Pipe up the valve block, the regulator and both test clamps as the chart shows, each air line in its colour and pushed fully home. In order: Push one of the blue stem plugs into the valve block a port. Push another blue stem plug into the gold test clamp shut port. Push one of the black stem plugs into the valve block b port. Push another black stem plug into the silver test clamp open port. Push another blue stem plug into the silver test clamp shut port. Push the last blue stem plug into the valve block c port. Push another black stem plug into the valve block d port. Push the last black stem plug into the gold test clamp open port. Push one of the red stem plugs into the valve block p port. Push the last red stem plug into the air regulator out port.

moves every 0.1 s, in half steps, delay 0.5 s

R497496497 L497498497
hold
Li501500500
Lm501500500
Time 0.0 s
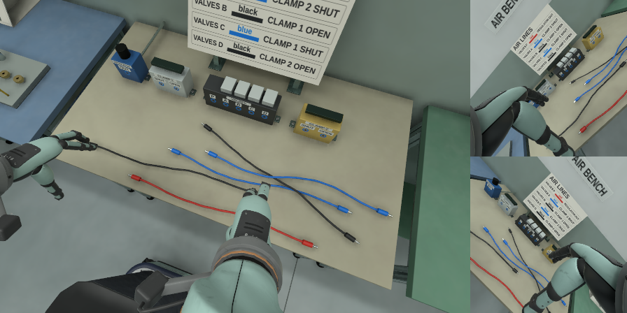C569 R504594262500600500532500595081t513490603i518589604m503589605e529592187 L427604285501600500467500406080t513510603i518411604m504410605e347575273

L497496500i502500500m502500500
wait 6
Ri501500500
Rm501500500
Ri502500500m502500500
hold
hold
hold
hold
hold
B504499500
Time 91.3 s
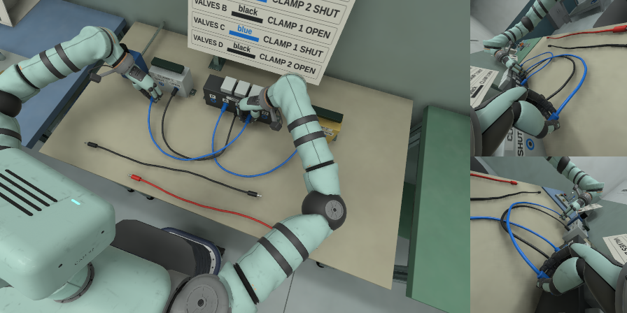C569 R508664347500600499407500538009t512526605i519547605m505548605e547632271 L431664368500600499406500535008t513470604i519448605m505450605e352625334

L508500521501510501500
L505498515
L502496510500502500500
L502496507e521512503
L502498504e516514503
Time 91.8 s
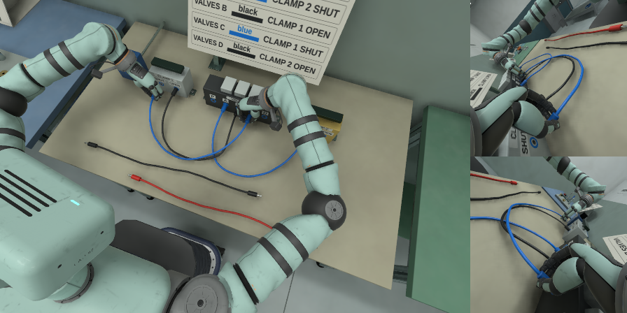C569 R508664347500600499408500538009t512526605i519547605m505548605e547632271 L433664371500600499410501544008t513470604i519448605m505450605e359626336

L501498501e511508502
Le510506501
hold
hold
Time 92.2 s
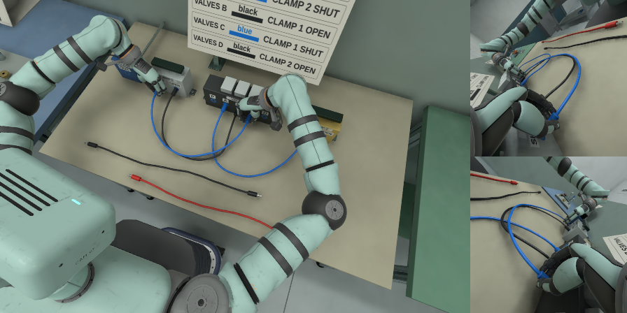C569 R508664347500600499407500538009t512526605i519547605m505548605e547632271 L434664375500600499412501547008t513470604i519448605m505450605e363627337

hold
hold
R500496500 L497496500t503475489i498514495m499512494
R501496501 L499494501t504470484i498517493m499514492
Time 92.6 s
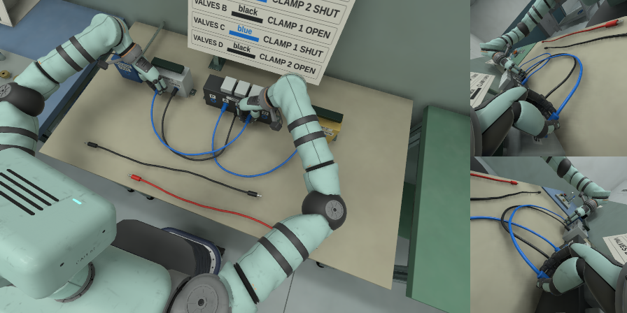C569 R508664347500600499407500538009t512526605i519547605m505548605e547632271 L434664376500600499412500547008t513470604i519448605m505450605e363628337

R504498504m499490495 L500496506t504469484m499515492
R505498507 L502498510t504469483i498518492m499516491
R505498510 L503498511
R506498511 L505498510
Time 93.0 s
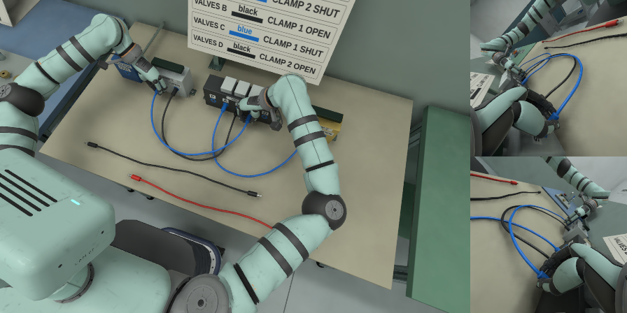C569 R508664347500600499407500538009t512526605i519547605m505548605e547632271 L434664376500600499412500547008t513470604i519448605m505450605e364628337

R508498510 L505498510e521512503
R506500511 L503498511e521514503
R508500512 L503500511
R508500510 L503500511t501470484i494517493
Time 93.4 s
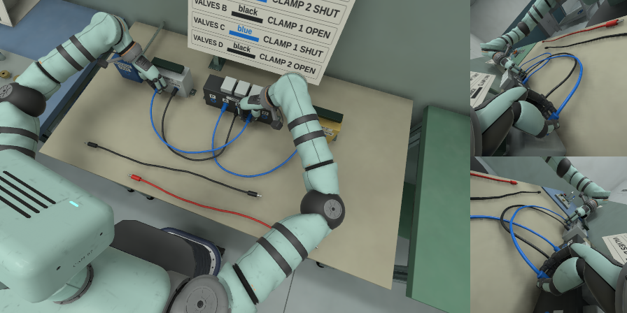C569 R509664348500600499407500538009t512527605i519547605m505548605e546632273 L434664377500600499412500547007t513470604i521449605m507450605e366628338

R506500508t497518494i499491496 L503500511
R506500508
hold
hold
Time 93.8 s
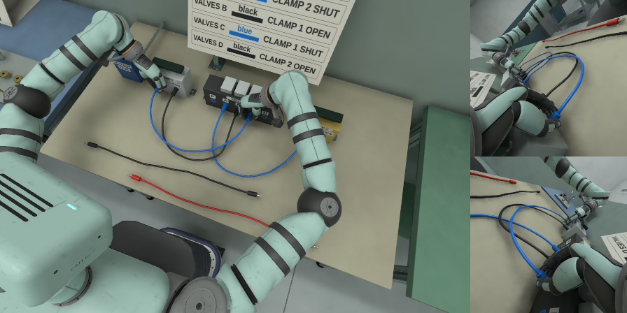C569 R509664349500600499407500538009t514527605i520548605m505548605e545632274 L435664378500600499412500547007t516469604i523449605m509450605e368630338

R503500503t497514495i498494498m500492496 L499498501t501476489i499514495m496515493
R501500499500500500500t499505499i499498500m500497499 L499498499500496500500t500492497i500505498m498505498
R501498496500496500500t500499500i500501500m500501500 L498498493500484500500t500501500i500499500m500499500
R501496493501492499500t500499500i500501500 L498496490501476499500t500501500
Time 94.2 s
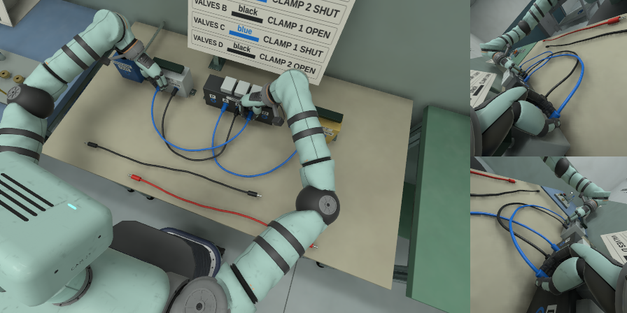C569 R509664350500600499407500537009t514526605i521547605m505548605e545633275 L435664379500600499412500547007t516469604i519448605m509450605e369630338

Rt500498500i500502500m500502500 L498496490501482499500t501501500i499498500m501498500
R498496493t500498500i500502500m500502500 Lt501501500i499497500m501498500
Rt500495500i500506500m500506500 L500494494t500506500i500494500m500494500
Rt499495500i500508500m500508500 Lt499508500i500496500m499495500
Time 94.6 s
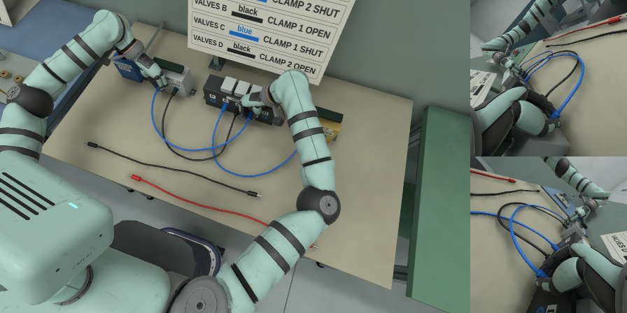C569 R510664350500600499407500537010t514526605i520548606m505549605e545633274 L435664379500600499411500545009t515470604i520448605m508449605e366630338

Rt499497500i500506500m500506500 Lt498507500
Lt498503500m498499500
hold
Li501500500m498500500
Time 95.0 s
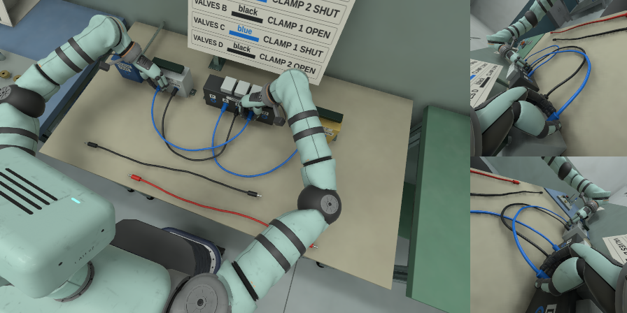C569 R510664350500600500406501534015t514524605i521551606m505551605e545632274 L435664378500600499406500535014t515473604i519445605m509446605e362630337

hold
R501498496
Ri499500500
hold
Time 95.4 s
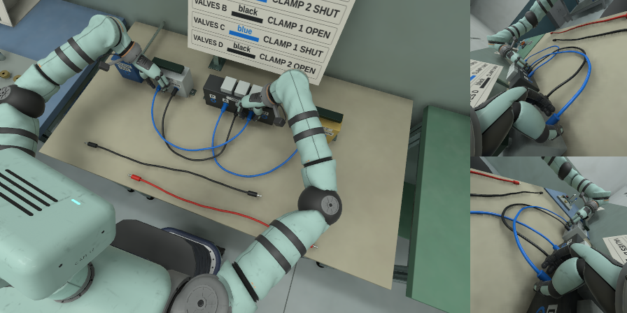C569 R510664349500600499406500534025t513520605i521558606m505558605e545632274 L435664378500600499406501535025t513480604i519442605m507442605e362630337

hold
Rt499501500
hold
hold
Rt500507500i500494500m500495500
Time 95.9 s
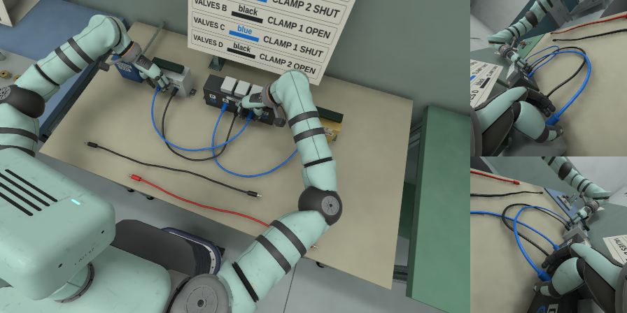C569 R510664349500600499406500534025t513520605i520558606m505558605e546633273 L435664378500600499406501535025t513480604i520442605m506442605e362630337

hold
R498498496t500508500i500494500m500494500
Rt500507499i500494499m500494499
Rt500507499i500494499m500494499
Rt500503499i500498500m500499500
Rt502517494i499493497m500494497
Rt504530486i497487494m499488493
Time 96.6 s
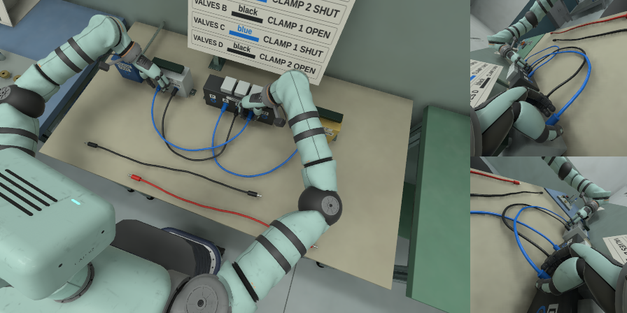C569 R510665349500600499406500534014t513527605i520552606m505553606e546633273 L435664378500600499406501535025t513480604i520442605m506442605e362630337

Rt505537478i497482491m499483490
Rt505536479m499484491
Rt505535480
Rt505534480i492487495m498483491
Rt505535480
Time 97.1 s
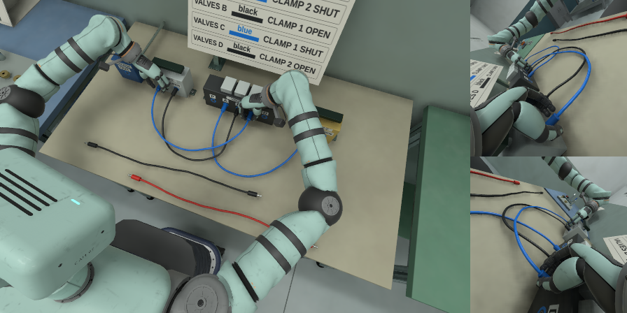C569 R510665349500600499406500534009t513529605i520550605m505551605e546633273 L435664378500600499406501535025t513480604i520442605m506442605e362630337

R497494500
R502496504i495484493
R505496507
R506496508
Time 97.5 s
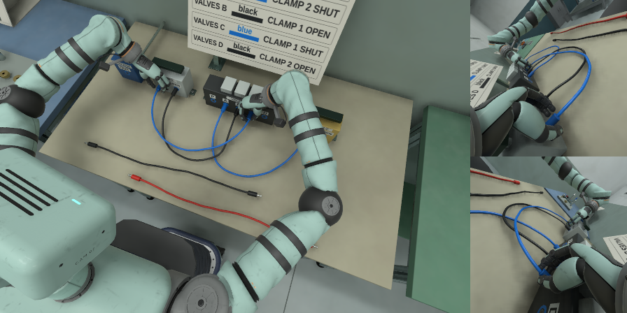C569 R510665349500600499406501534005t513531604i525546604m508551605e546633273 L435664378500600499406501535025t513480604i520442605m506442605e362630337

R505496507
R506496508
hold
R506496511
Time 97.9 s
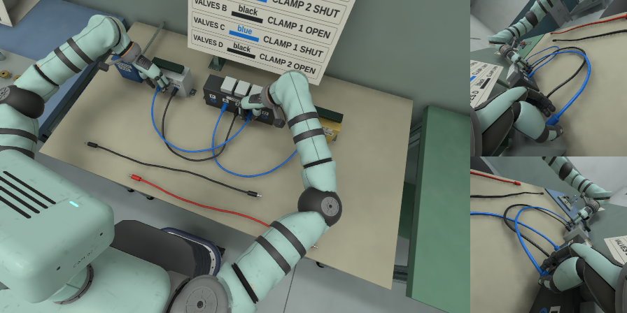C569 R510665349500600499406500533004t512531604i524546604m500550605e545633274 L435664378500600499406501535025t513480604i520442605m506442605e363630337

hold
hold
hold
R505496507t503532482i492488494
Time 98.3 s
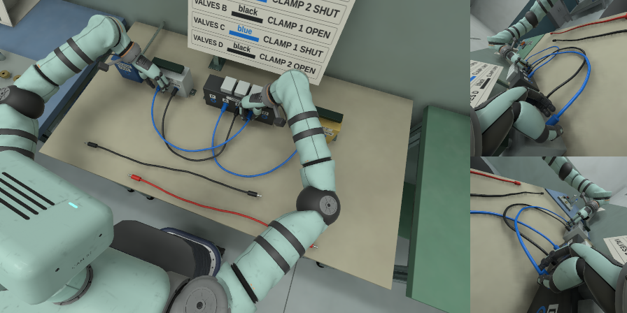C569 R510665349500600499406500533004t514531604i525546605m500550605e545633274 L435664378500600499406501535025t513480604i520442605m506442605e363630337

R504496504t500516493i494496498m504491496
R501496501t499496499i495506500m504502499
R500496500t499489500i497510500m503507500
R499496499t499488500i498509500m501507500
Rt499490501i498507500m502506501
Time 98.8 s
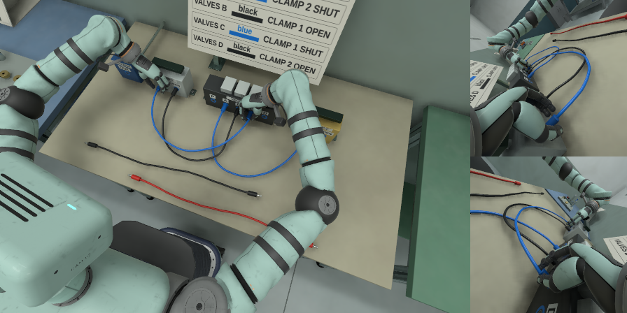C569 R510665349500600500405500533004t515532604i525546605m501550605e544633275 L435664378500600499406501535025t513480604i520442605m506442605e363630337

Rt500496500i499502500m501502500
Rt500500501
Rt500502500
R499498499
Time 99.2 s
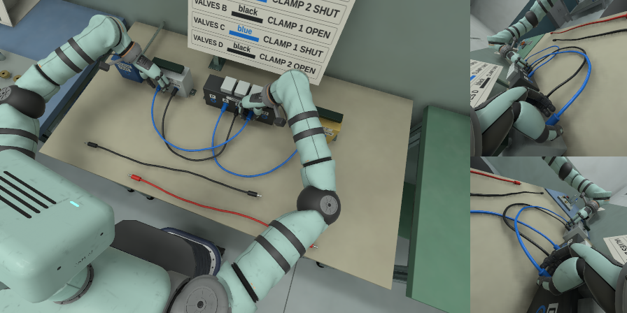C569 R510665350500600499406500534021t513523604i521556605m504556605e545633274 L435665379500600499406501535025t513480604i520442605m506442605e363630337

R499496499 L499496499
R498482496 L498484496
R497466495 L500468494
R495444490 L498446490
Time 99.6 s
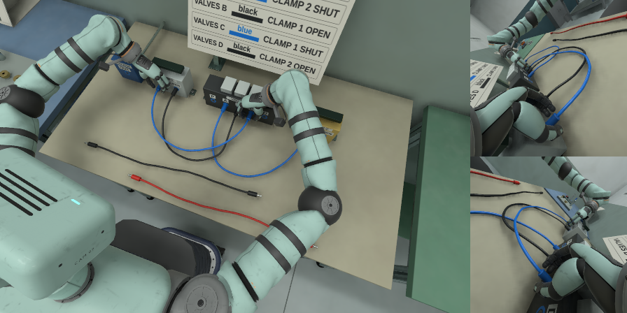C569 R510664349500600500406500534027t513519605i520559605m505558605e545633274 L435664378500600499406501535025t513480604i520442605m506442605e362630337

R494428486 L494428486
R493424483e496458502 L493424481
R493430481e498462496 L495432479
R493452481 L495452482
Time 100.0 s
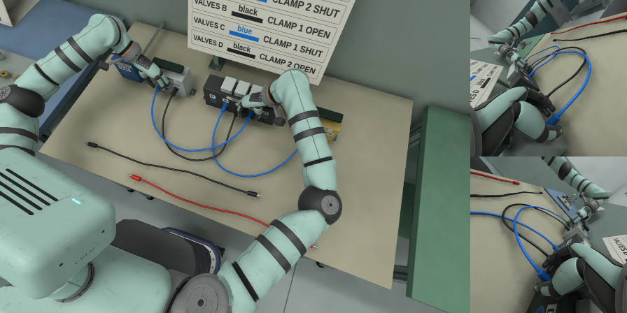C569 R510662349500600499406501534025t513521605i520559605m505558605e545631274 L435662378500600499406501535025t513480604i520442605m506442605e362628337

R495474485 L495472485499500501500
R497488492 L498486490
R498494496 L498494496500500500500
hold
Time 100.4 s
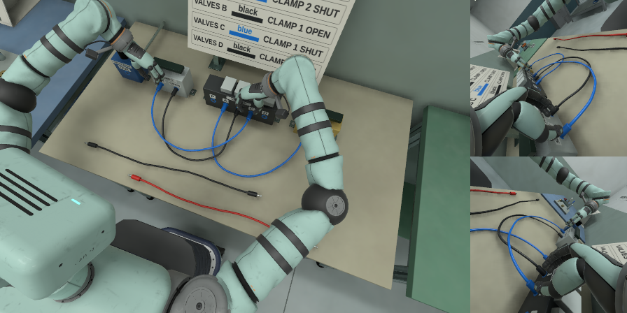C569 R508647346500600500406501534025t513521605i520559605m505558605e546622272 L434648375500600500406500535025t513480604i520442605m506442605e361621336

hold
hold
B500493500
L500498497 B500481500
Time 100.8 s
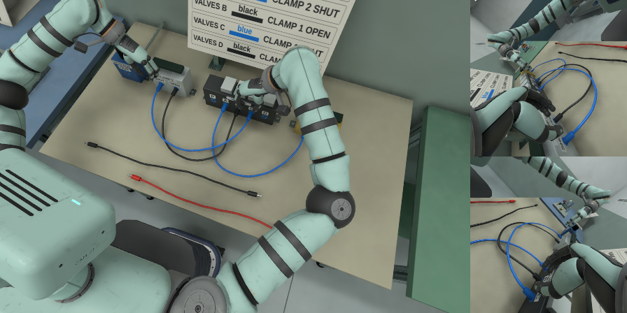C569 R508643344500600500406501534025t513521605i520559605m505558605e546621271 L433643373500600499406500535025t513480604i520442605m506442605e360619336

R508498494501500501500 B499468500
B499456500
B499448500
B499442500
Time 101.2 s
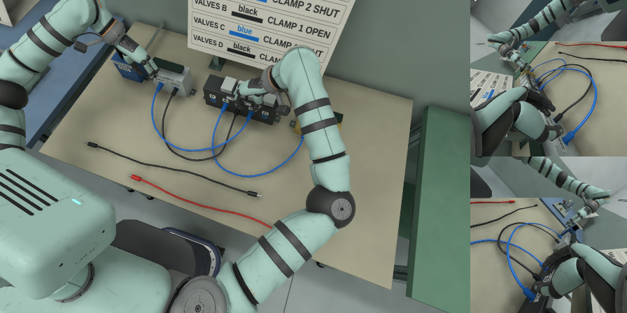C569 R508642344501600499406501534025t513521605i520559605m505558605e548621271 L433643373500600499406501535025t513480604i520442605m506442605e361619335

B498440499
B498441499
B499446500
B499453500
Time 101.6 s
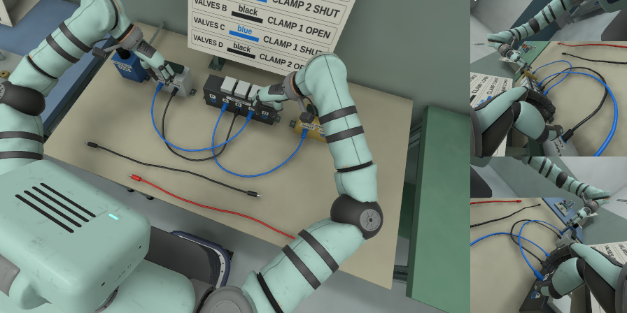C569 R526642337500600500406500534025t513521605i520559605m505558605e565621264 L452643366500600499406500535025t513480604i520442605m506442605e379619329

B499463500
B500475500
B500488500
hold
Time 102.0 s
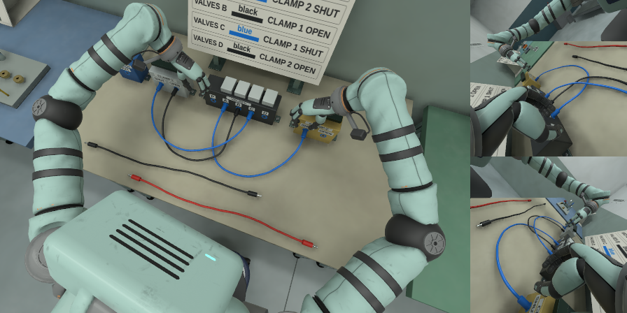C569 R551643328500600500406500534025t513521605i520559605m505558605e589621256 L476642357500600499406500535025t513480604i520442605m506442605e403619320

hold
hold
hold
R501498496500506500500 L501496496500494500500
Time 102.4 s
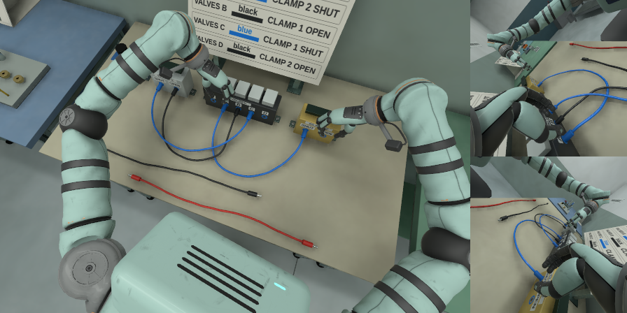C569 R562643324500600500406500534025t513521605i520559605m505558605e600621252 L488642353499600499406500535025t513479604i520442605m506442605e414619316

R498498496500514500500 L496496496500486500500
R491496492500522500500 L484498494500478500500
R484498488500528500500 L473498492500472500500
R479500484500530500500 L457498488500468500500
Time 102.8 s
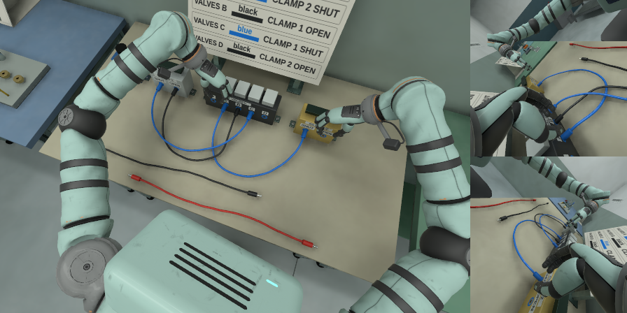C569 R561643324500600500406500534025t513521605i520559605m505558605e600621251 L487643353500600499406500535025t513479604i520442605m506442605e414619316

R475500480500532500500 L445498486500466500500
R469500475500534500500 L432500482500466500500
R463500472500534500500 L421502480500466500500
R459502468500534500500 L414504479500468500500
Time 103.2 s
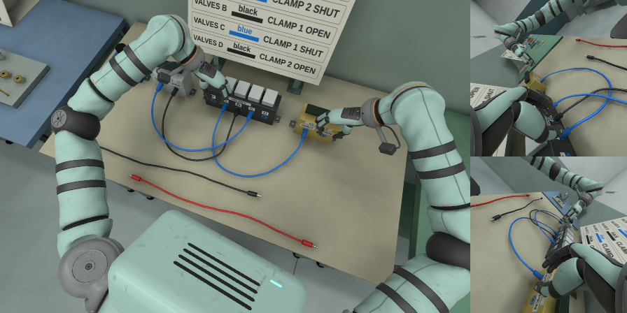C569 R560643323500600500413500549025t513521605i520559605m505558605e603620248 L484643352500600499402500520025t513479604i520442605m506442605e407619314

R457504467501534501500 L410504478499468499500
R456504468501532501500 L405504477497468500500
R454502470500530500500 L404504478499470501500
R453504469500528500500 L407504478499472501500
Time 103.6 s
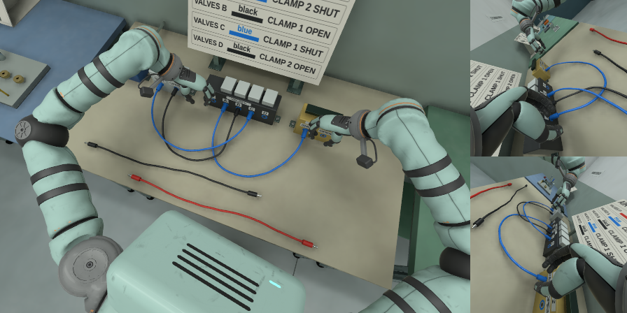C569 R553644319501600499428501570025t513521605i520559605m505558605e606617242 L469643349500600500400500493025t513479604i520442605m506442605e389617305

R453506469500528500500 L408504477499472501500
R456506468499530501500 L406506472500470500500
R457508467499530501500 L405506474500470500500
R456508466500530500500 L405506477499472501500
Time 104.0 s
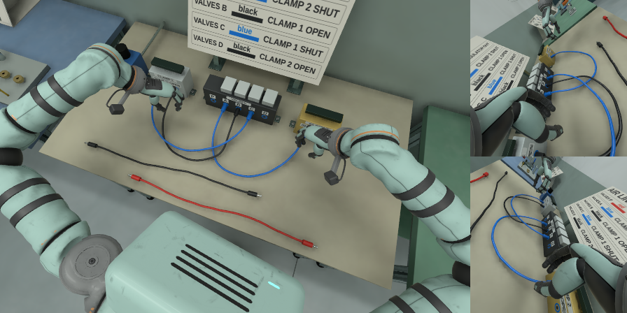C569 R543645312501600500448500585025t513521605i520559605m505558605e606613240 L448645344501600500405501468025t513479604i520442605m506442605e373613289

R456508468500530500500 L408506479499472501500e489478431
R454510467500530500500 L407508481499468501500e492484434
R454512464500532500500 L405510480499466501500e496484435
R457512467500534500500 L410508478499466501500
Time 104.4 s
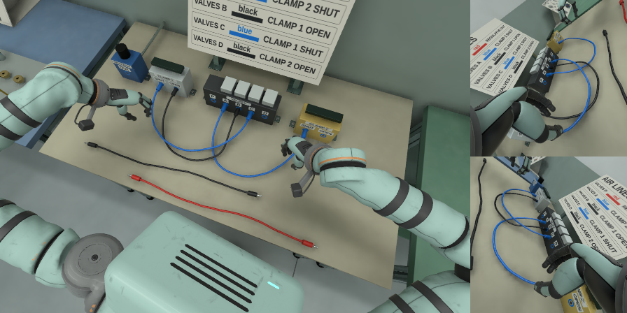C569 R532647305501600500469500595025t513521605i520559605m505558605e603608243 L426647339501600500415501448025t513479604i520442605m506442605e364604267

R462510471499534501500 L419508476500466500500
R469512475499536501500 L431512481501466501500
R476514479500534500500 L444512485500468503500
R482512484500530500500 L461512489499470501500
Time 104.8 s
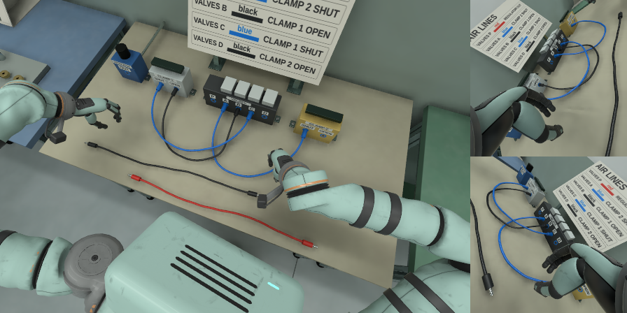C569 R521651298501600500496500600025t513521605i520559605m505558605e595601250 L402650334501600499432500426025t513479604i520442605m506442605e362599251

R488510489500526500500 L474510493500474500500
R493508493500518500500 L486506495500482500500
R497506495500510500500 L494504495499490501500
R500504494 L498502496
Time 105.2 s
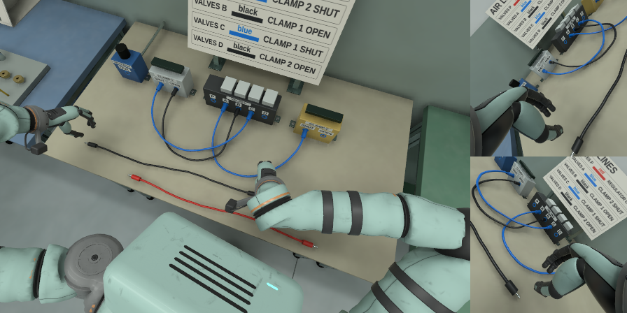C569 R514654293501600500522500598025t513521605i520559605m505558605e583592257 L388653330501600500454500411025t513479604i520442605m506442605e364596240

R501500496501502501500 L500500497501498501500
R500498497
R500498497
hold
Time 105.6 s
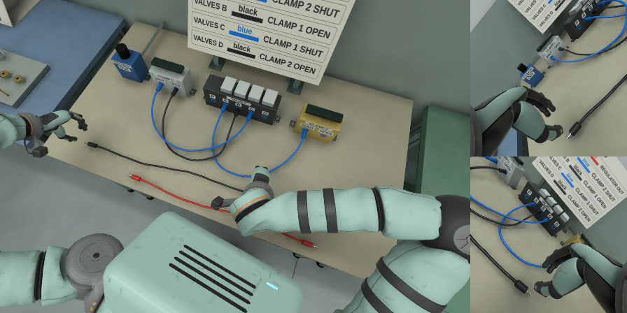C569 R513656292501600499533500594025t513521605i520559605m505558605e575588259 L385655330501600499464500407025t513479604i520442605m506442605e365593238

hold
hold
hold
R505498497 L503496497
L504496498
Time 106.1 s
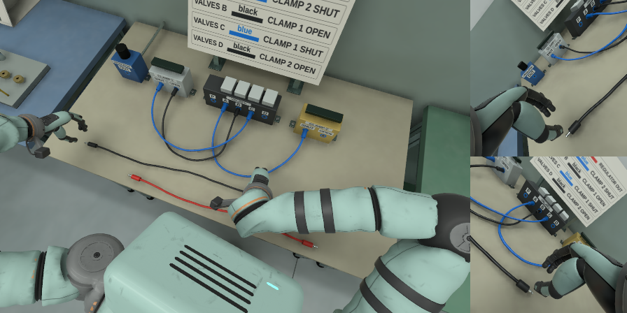C569 R513657292500600500534500594025t513521605i520559605m505558605e575588259 L384656330501600500465500406025t513479604i520442605m506442605e366593238

hold
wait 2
R496510496500496500500 L505510494500498500500
R493524493500490500500 L510526492500496500500
R494540492500486500500 L508540494500494500500
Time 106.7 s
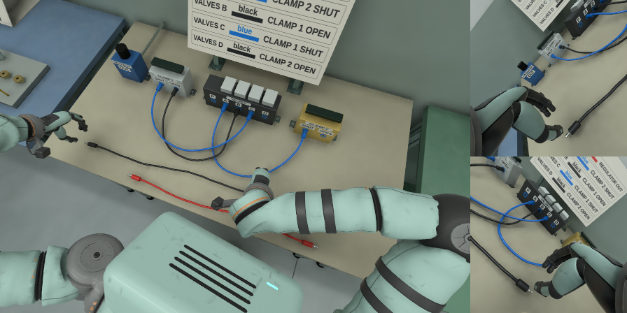C569 R513657292500600500534500594025t513521605i520559605m505558605e576589259 L385656330501600500465500406025t513479604i520442605m506442605e366593238

R495550493500486500500 L507548495500492500500
R500548494500490500500 L505546494500494500500
R500540494 L504538496
R500526494 L501526496
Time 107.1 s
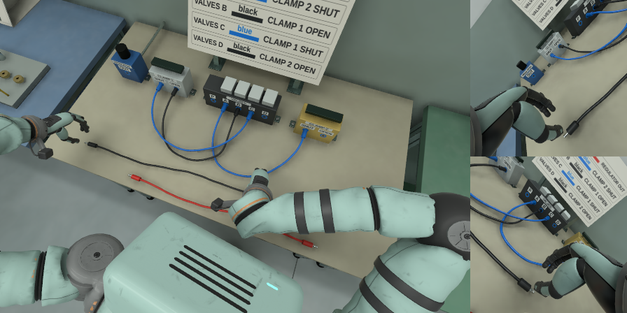C569 R512660291500600500531500595025t513521605i520559605m505558605e575591261 L386659329501600500466500406025t513479604i520442605m506442605e366592239

R500514497 L501514496
R500506497 L501504496
R503502497
L501498499
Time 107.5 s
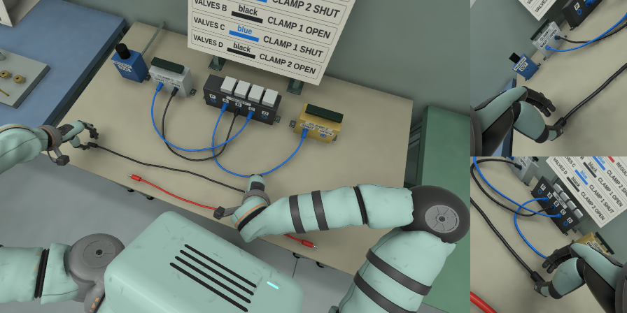C569 R512671291501600500523500597025t513521605i520559605m505558605e575598265 L387670329501600499470500404025t513479604i520442605m506442605e366591243

Rt500499500i500499500
hold
hold
R499500499t500502500i500498500m500498500 L498496496t500498500i500503500m500503500
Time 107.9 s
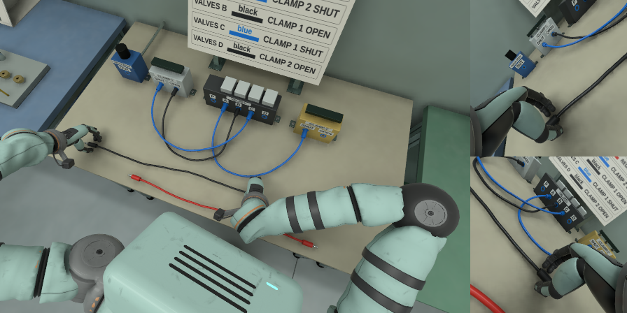C569 R511673291500600500523500597025t513521604i520559605m505558605e575600266 L387672328501600500470500405025t513479604i520442605m506442605e366591245

R496500499t500504500i500496500m500496500 L497496495t500496500i500505500m500505500
Ri500496500m500496500 Lm500505500
Rt501504500i500496500m500496500 Lt500496500i500505500m500505500
Rt501504500i500495500m500496500 Lt500497500i500505500m500505500
Rt501504500m500496500 Lt500497500i500505500m500505500
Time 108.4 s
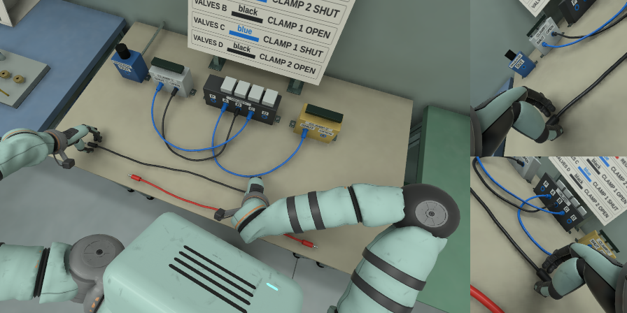C569 R511673291500600500523500597025t513521604i520558605m505558605e575600266 L387673329501600499470500405024t513479604i520442605m506442605e366591245

Rt501505500i500495500m500496500 Lt500497500
Rt501506500m500496500 Lt500496499i499502499m500502499
Rt501506500 Lt501486496i498506498m499506497
Rt501503499i500499500m500501500 Lt502478491i498510496m499509495
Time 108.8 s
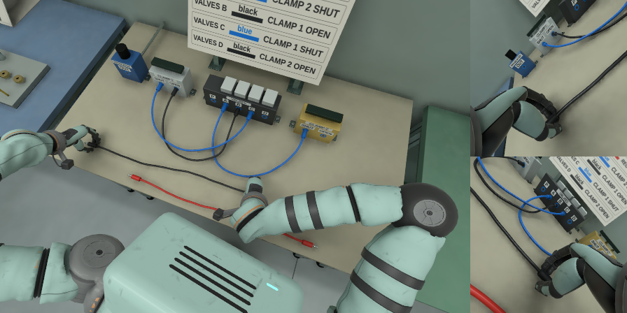C569 R511673291500600500523500597018t512523604i520553605m505554605e574600267 L386673328501600500470500405014t513475604i520448605m506448605e366591244

Rt502512496i499495498m500496498 Lt502478491i498511496m499510495
Rt503521492i498491496m499492496 Lt502478491i498512495m499512494
R503490500t503525490i498488495m499489495 L507484498
R504472501 L517468496
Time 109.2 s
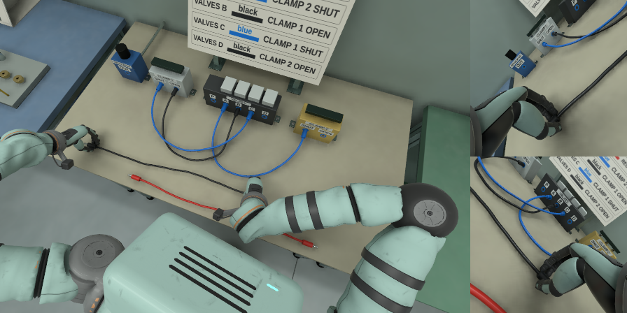C569 R511672291500600499523500597012t512524605i520549606m505549605e574600266 L386672328501600500470500405011t513474604i520451605m506451605e366591244

R507460504500496500500 L530460497500506500500m500511495
R513458504500486500500 L544458496500516500500
R516464506500478500500 L556462497501524499500t501485495i498509497m501507497
R520468510501472501500 L568468499501532499500
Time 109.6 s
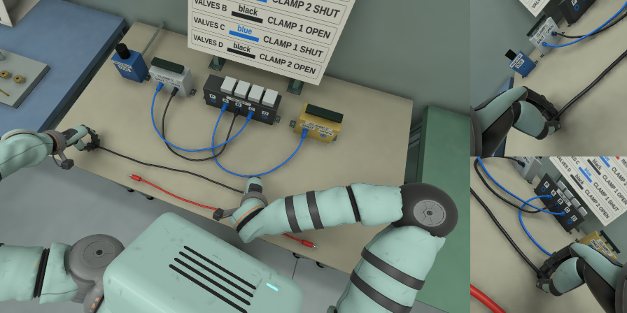C569 R511672291500600499523501597009t512527604i519548605m505549605e575599266 L386672328501600499470500405008t513472604i520451605m505452605e367591244

R526470516501468501500 L578472500500536500500t501483494m500508496
R531472517500468500500 L585472501500536500500t502481492i498510496m499509495
R535476515500468500500 L592474499500536500500t502479492i498511496m499510495
R536480516500468500500 L598478496500534500500t502478491
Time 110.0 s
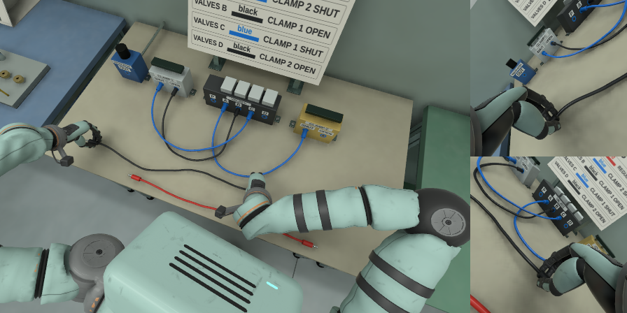C569 R513665292501600499516501599008t512528604i520548605m505549605e581597261 L394664328500600500463500407008t513472604i520451605m504452605e367591242

R538482518500470500500 L600480499500534497500t502477491m500511495
R539484519500470500500 L602484503500534497500i497511495
R541486518500470500500 L601486504501532499500
R541488518501472501500 L599486506501530499500
